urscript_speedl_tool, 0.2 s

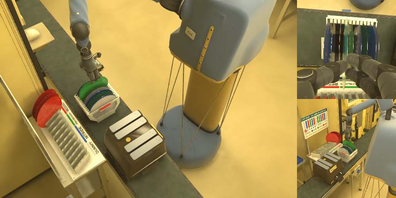R -299 1517 1133, 4 100 -6, 59 -7 -80, 0, tips 0 -9 176, 15 8 177, -15 8 178. Base. Camera 1811, 1 84 55, 100 -2 0

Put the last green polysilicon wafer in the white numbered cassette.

speedl(in_tool([0.004, -0.006, 0.064, 0.00, 0.00, 0.00]), a=5)
rq_move(255)
set_thumb([0.000, 0.000, 0.000])
set_index([0.000, 0.000, 0.000])
set_middle([0.000, 0.000, 0.000])
set_base([0.000, 0.000, 0.00])
